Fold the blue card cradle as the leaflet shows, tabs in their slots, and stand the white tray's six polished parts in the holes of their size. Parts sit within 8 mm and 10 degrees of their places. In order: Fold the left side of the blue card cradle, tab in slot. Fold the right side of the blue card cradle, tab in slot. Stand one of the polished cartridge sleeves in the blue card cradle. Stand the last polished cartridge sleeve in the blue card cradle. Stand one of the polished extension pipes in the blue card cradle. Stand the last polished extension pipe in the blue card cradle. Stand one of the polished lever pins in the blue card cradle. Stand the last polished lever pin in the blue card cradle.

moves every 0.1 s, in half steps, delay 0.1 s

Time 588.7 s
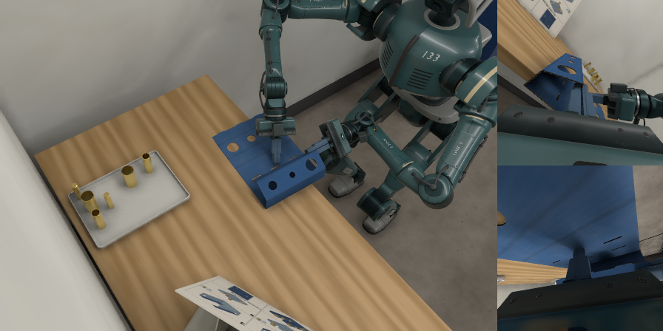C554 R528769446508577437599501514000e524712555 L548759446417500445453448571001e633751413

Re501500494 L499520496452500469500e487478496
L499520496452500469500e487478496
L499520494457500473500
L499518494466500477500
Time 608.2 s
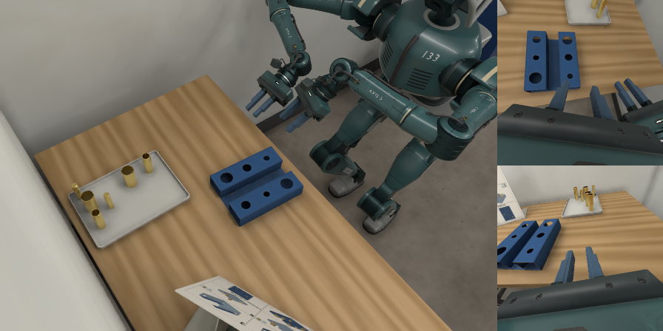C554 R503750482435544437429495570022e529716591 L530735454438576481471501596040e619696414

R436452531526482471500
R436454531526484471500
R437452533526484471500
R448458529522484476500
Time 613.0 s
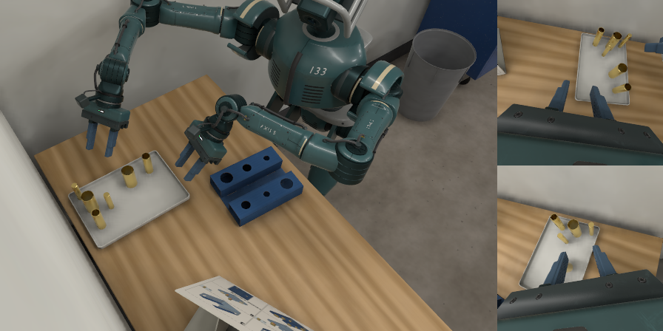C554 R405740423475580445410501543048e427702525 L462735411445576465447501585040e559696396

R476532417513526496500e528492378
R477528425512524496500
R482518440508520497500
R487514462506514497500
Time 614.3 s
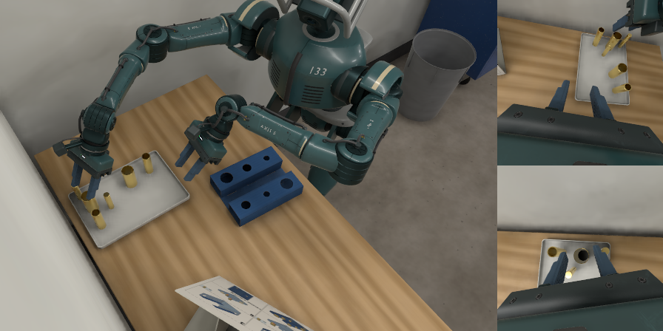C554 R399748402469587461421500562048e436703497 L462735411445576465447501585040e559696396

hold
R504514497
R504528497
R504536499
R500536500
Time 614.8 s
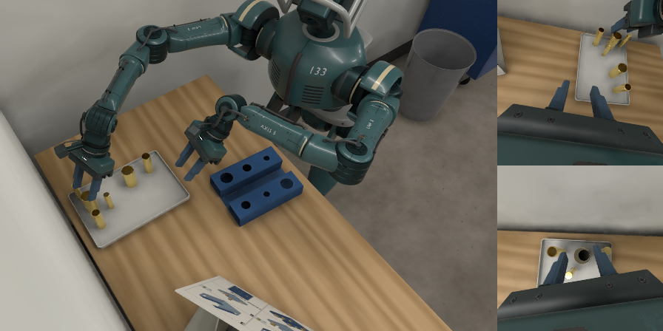C554 R399752402469587461421500562048e436705497 L462735411445576465447501585040e559696396

R500534500
R500530500
R500520500
hold
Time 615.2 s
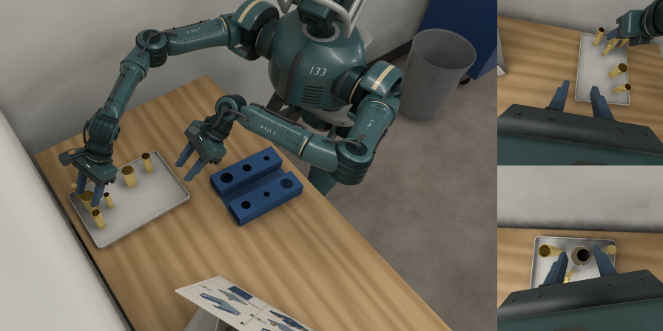C554 R399758402469587461421500562048e436708497 L462735411445576465447501585040e559696396

hold
hold
R500500500500500500479
hold
hold
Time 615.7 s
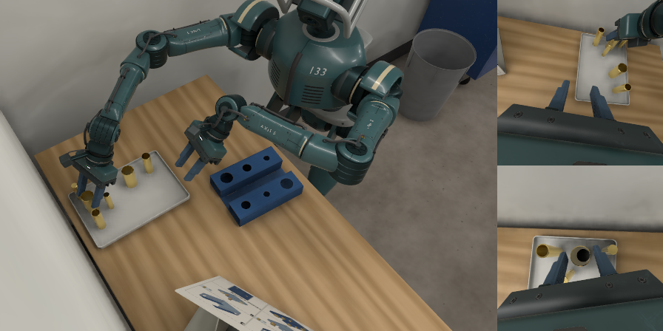C554 R399759402469586460421500562040e436708497 L462735411445576465447501585040e559696396

hold
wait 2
R502500500500500500492
hold
R500498500
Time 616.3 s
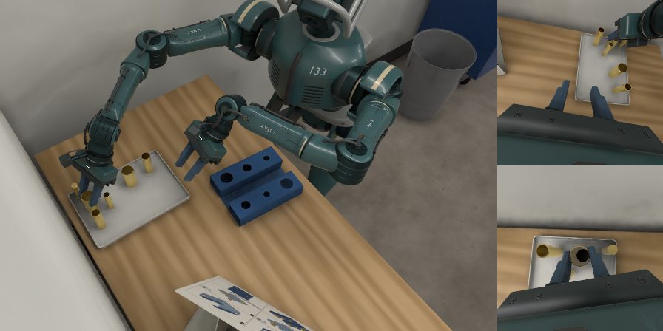C554 R399759402469586460421500562033e435708497 L462735411445576465447501585040e559696396

R498494500 L502500500
R500486500 L506500497
R502476500500498500500 L507500495
R502454500 L513502494
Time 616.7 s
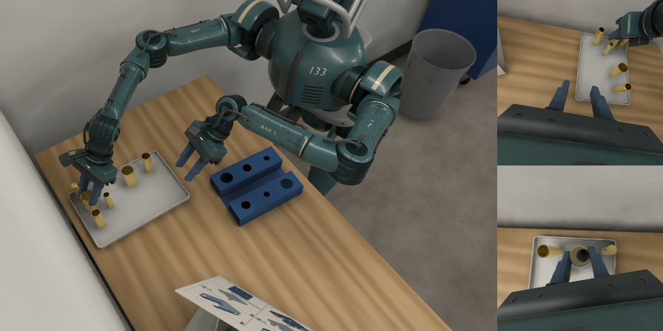C554 R399757402469587461421500562033e436707497 L463735410445576465447501585040e560696395

R500428500500496500500e506462497 L522502488502498498500
R518418501500492500500 L534502482
R548426506500490500500 L539502481502498498500
R575454510500488500500 L545504476502498498500
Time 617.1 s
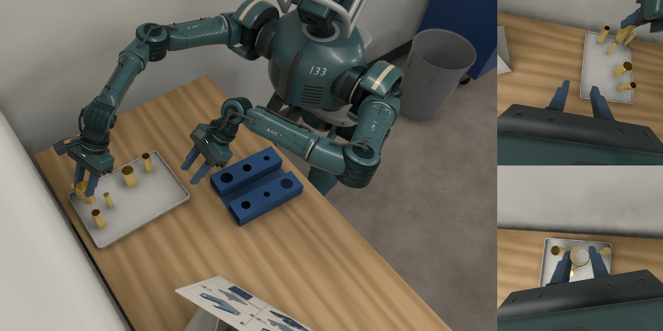C554 R402742402471586459419500558033e436699499 L469736408446577465447501585040e566696392

R593482511500486500500 L550504473503498495500
R603500511502484498500 L552504473
R608504512502484498500 L552504473503498495500
R608504512500486500500e497488517 L552506473
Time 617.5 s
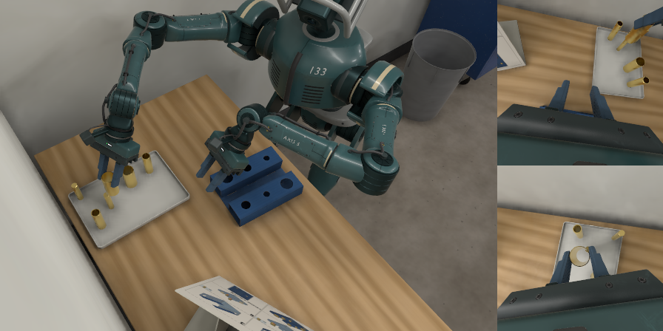C554 R422738405475587456413500549033e434697505 L479737402448579466446500584040e577698389

R608506512500486500500e500486510 L552504473502498498500
R608506512502484498500e503486504 L552504473503498495500
R606506513502484498500 L550504473503498495500
R606506513500484500500 L550504473502498498500
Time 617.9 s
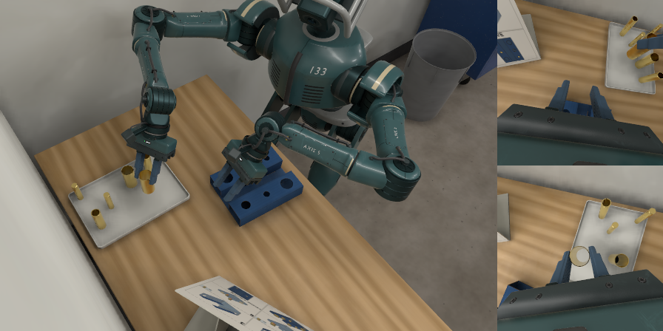C554 R445739408480587454408500539033e434694505 L491738396451581467445500583040e588699387

R608506512500486500500 L552504473502498498500
R608504512500486498500 L552504473503498495500
R606504513500484500500 L552506473503498495500
R606504513500484500500e521482470 L550506473501498496500e553502503
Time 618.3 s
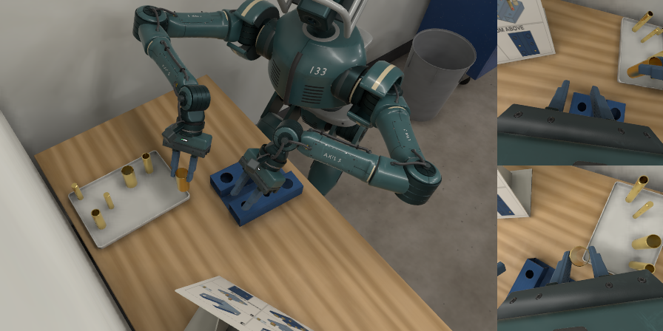C554 R468740411485586452404500529033e437692501 L502738391453582468443500582040e600701387

R606504513502486500500 L553504475501498496500e554498507
R606504513502486500500 L552502473503498495500
R606504513500484498500 L552506473
R606502513500484498500 L552506473502496498500
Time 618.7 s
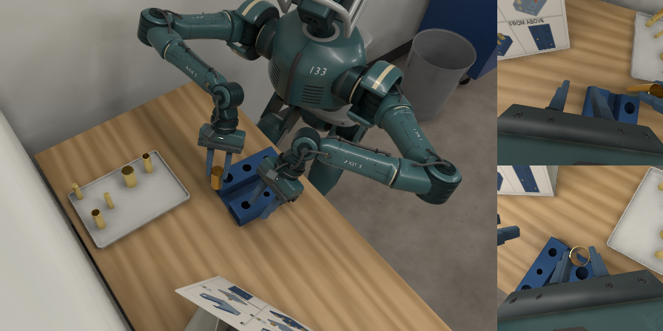C554 R491741414491587451402500518033e443689493 L513739385456584469442500582040e612702388

R606504513500484500500 L552504473501496496500
R606504513500484500500 L550504473503498495500
R606504513500486500500e553484451 L547504476
R604504513500486500500e557484452 L541504479502498498500
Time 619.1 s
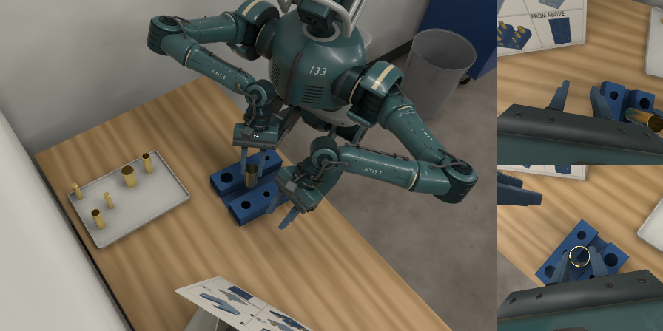C554 R513742417497587450400500507033e453686482 L524740380458586469441500581040e622705391

R600504514500486500500e556488456 L536502484502498498500
R577512509500488498500 L526502485502498498500
R548522506 L518500489
R521522503500496500500 L511500494
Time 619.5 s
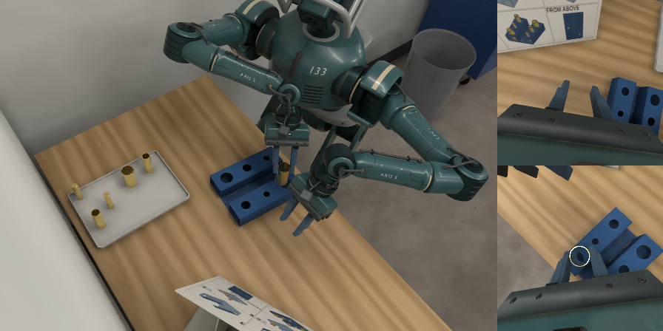C554 R532744420501587450400500498033e462685474 L531741376460586470440500580040e627706393

R506512501500498500500
hold
hold
hold
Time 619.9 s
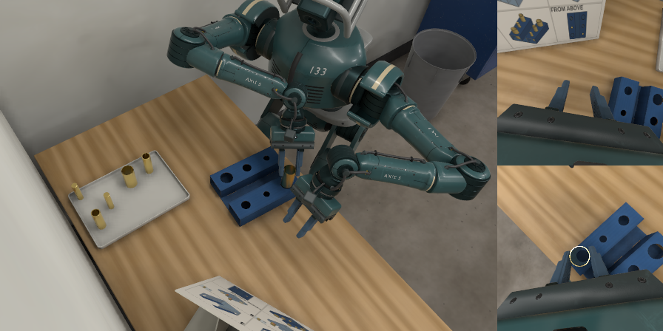C554 R534746420502587450400500497033e463686474 L532741376460586470440500580040e628706394

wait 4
R500500502
R501502506
R501504508
R501506504
R500508502
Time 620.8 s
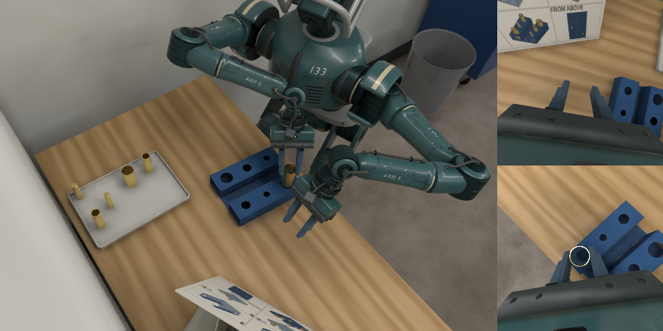C554 R534747421502587450400500497033e463686474 L532741376460586470440500580040e628706394

R502508500
R500506500
R500504500
R500506500
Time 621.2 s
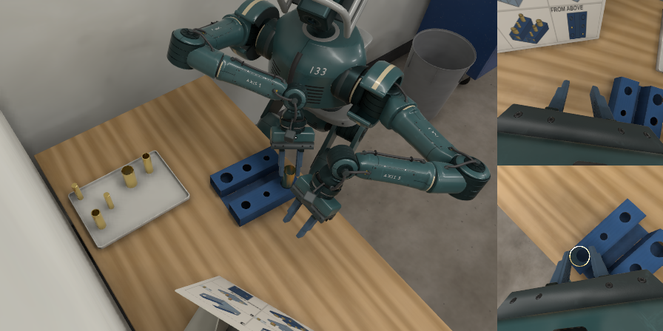C554 R534748421502587450400500497033e463687473 L532741376460586470440500580040e628706394

R500508500
R500510500
R500510500
R500512500
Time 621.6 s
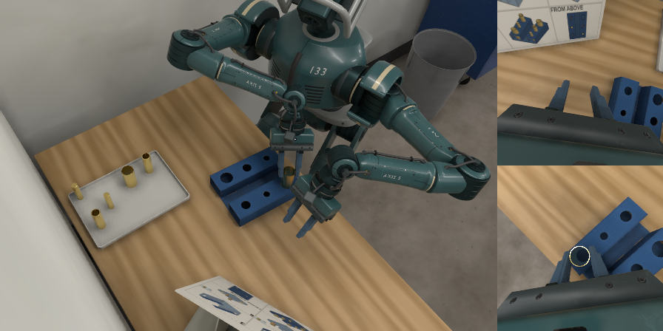C554 R534750421502587450400500497033e463688473 L532741376460586470440500580040e628706394

R500512500
R500512502
R500510502
R500510500
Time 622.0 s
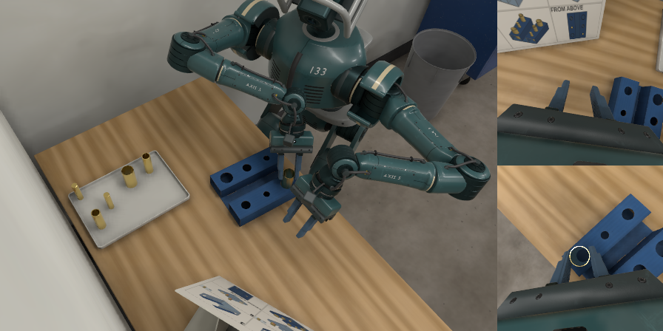C554 R534753421502587450400500497033e463689472 L532741376460586470440500580040e628706394

R500512500
R500512500
R500510500
R500510500
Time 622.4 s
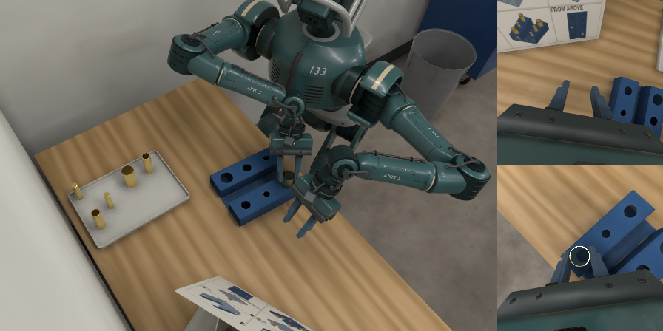C554 R534755421502587450400500497033e463690472 L532741376460586470440500580040e628706394

R500512500
R500512500
R500512500
R500508500
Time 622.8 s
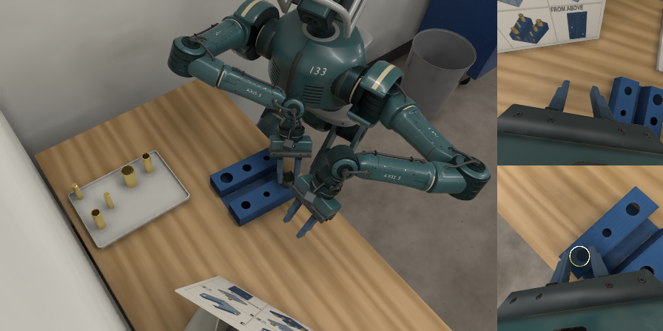C554 R534758421502587450400500497033e463692471 L532741376460586470440500580040e628706394

hold
hold
R500500500500500500513 L500500500500500500508
hold
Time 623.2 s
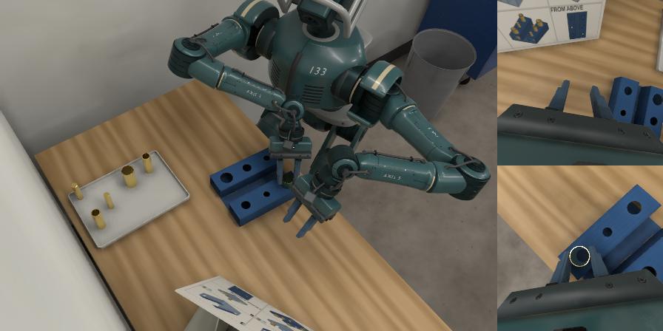C554 R534759421502587450400500497034e463692471 L532741376460586470440500580041e628706394

hold
hold
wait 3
R500498500 L496500503
R500490500 L487500504500502500500
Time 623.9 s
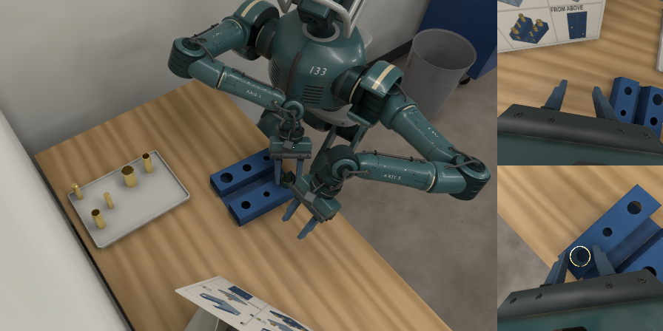C554 R534759421502587450400500497046e463692471 L532741376460586470440500580048e628706394

R500482500 L477502506
R498466500500502500500 L455506512498504502500
R496448503500504500500 L428508518497508507500
R481440509500506500500 L409510525495510507500
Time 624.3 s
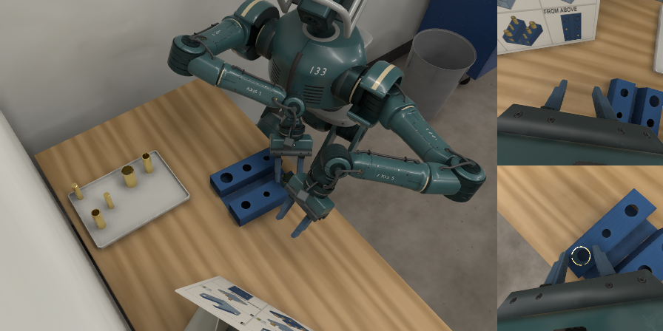C554 R534753421501587450400500498046e463688473 L525742378458586470442500581048e620705390

R457448523500510500500 L399510529495512507500e417492477
R439460537500512500500 L396510534495512509500e414492482
R430470542500512500500 L396508536495510509500e411492489
R426476543502512500500 L399510539497508507500
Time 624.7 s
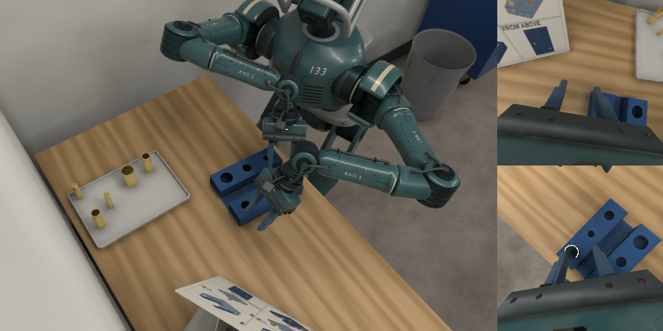C554 R524743427498586450400500505046e454683483 L503744384451582471449499586048e601704386

R424478543502512500500e447488570 L399508539497508505500
R424476543500512500500 L401506541497506505500
R426478545500512502500 L404506545499504504500
R426478545500512502500 L404508546499504504500
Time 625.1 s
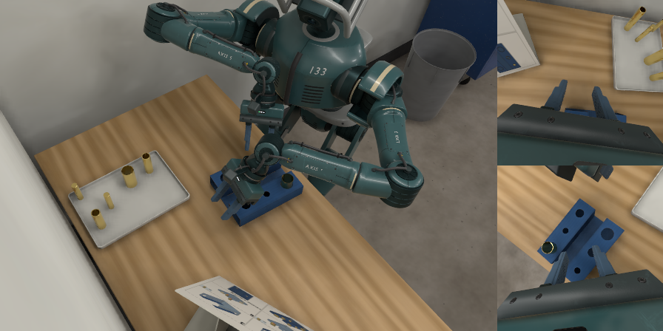C554 R507738436493586450401500514046e442682498 L481745392447580472453500588048e580703387

R426478543500512500500 L405506548499506504500
R424478543500512500500 L405504550499506504500
R424478543502512500500 L405504550497504505500
R426478545502512500500 L405506550497504505500
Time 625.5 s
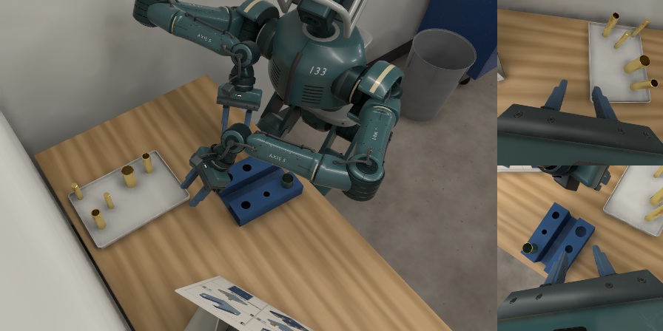C554 R491733445489586451403500522046e434685517 L461747403444578473457500590048e560705394

R426476543500514500500 L405506550499504504500
R426476543500514502500e487512589 L407504550499506504500
R426478543500512500500 L407504552499506504500
R428478543500512500500 L409504550497504505500
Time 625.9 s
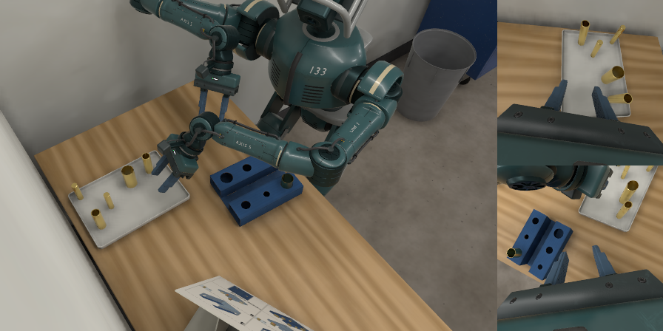C554 R475728454484586452405500532046e430689536 L440748414441577474460500592048e541707406

R434480540500510500500 L411504547497504505500e430504577
R446484531502508500500 L425502539499504504500
R461488521502506502500 L446500529
R478494512500504502500 L468502515
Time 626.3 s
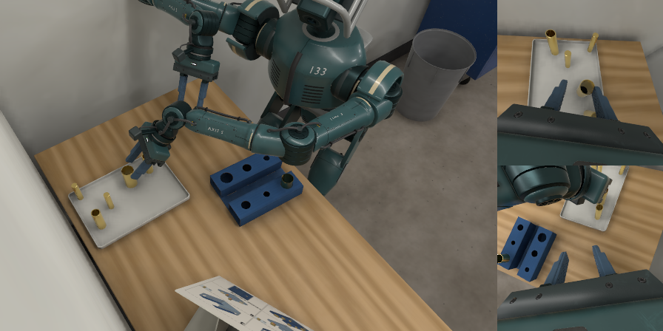C554 R462724462481587454407500538046e430694548 L423749423439575475462500593048e529708421

hold
hold
hold
L500500500
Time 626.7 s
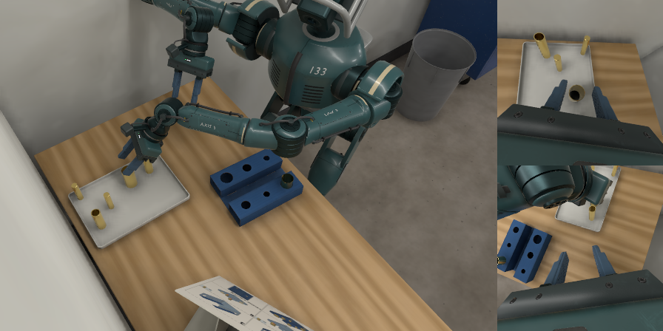C554 R460723463480587454408500539046e430694549 L420749424439575475462500593048e527709422

L500502500
L500512498500502500500
R500498500 L499522496
L501530496
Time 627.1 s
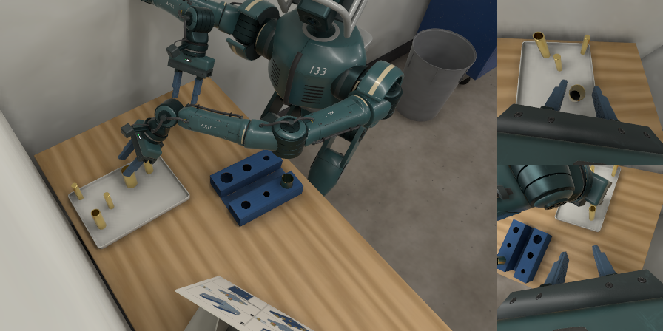C554 R460723463480587454408500539046e430694549 L420751424438575476463500593048e527710422

L502532498
L500530500
L500526502
L500514502
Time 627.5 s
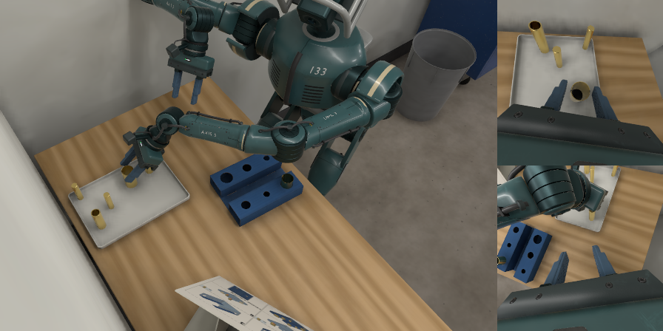C554 R460723463480587454408500539046e430694549 L420758424438575476463500593048e528713422

L500504500
hold
hold
R500500500500500500492 L500500500500500500479
hold
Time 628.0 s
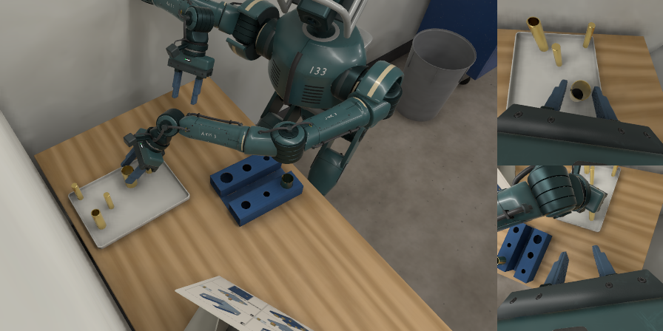C554 R460723463480587454408500539042e430694549 L420758424438575476463500593043e528714422

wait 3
L500500500500500500492
hold
R496502499 L500498500
R491502497 L500494500
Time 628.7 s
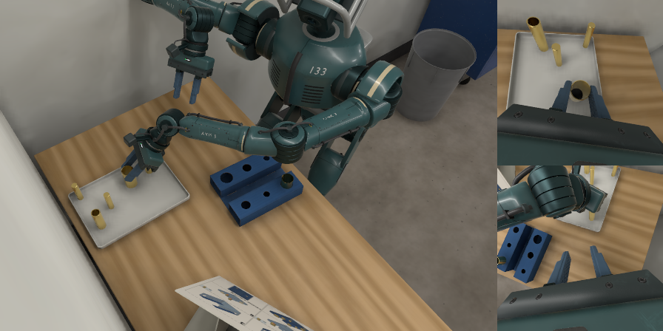C554 R460723463480587454408500539038e430694549 L420758424438575476463500593033e528714422

R483504495500502500500 L500486500
R470508493498504500500 L502476500500498500500
R445514487496504501500 L510460496
R420518481496506503500 L523448494498498500500
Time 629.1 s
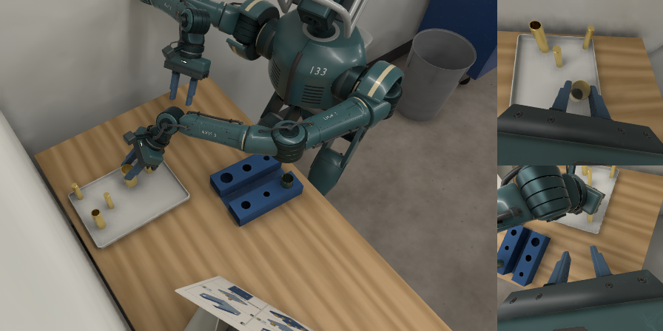C554 R456724461479586454408500540038e430697551 L421755423438575475462500593033e528711421

R401522480494508503500 L545458490498498500500
R395526479494508503500e500518512 L566476485500496500500e552472434
R497502509500500498500e500498500 L491502508500500498500e497500505 B500500500
hold
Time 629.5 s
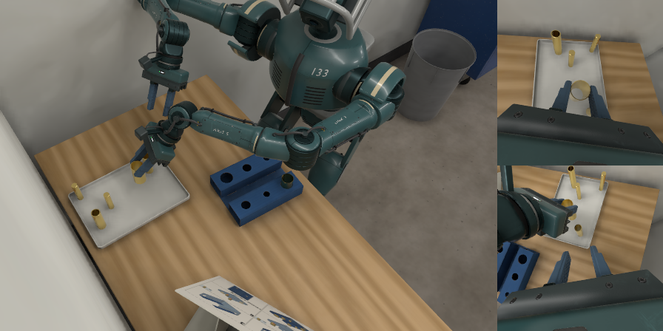C554 R439729454476585453410499544038e430700552 L431747419438574474460499592033e534707413

L475506520498502498500
L496500499
R502498510
R495502505
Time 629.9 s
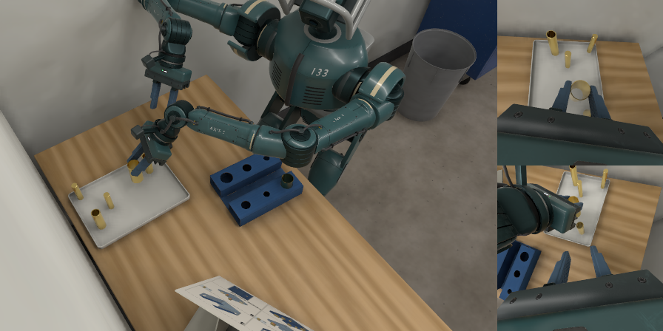C554 R445727456477586453409499542038e430699551 L426748422438574474462500592033e532708416

R495502497
R499504492
R504504489
R506504489
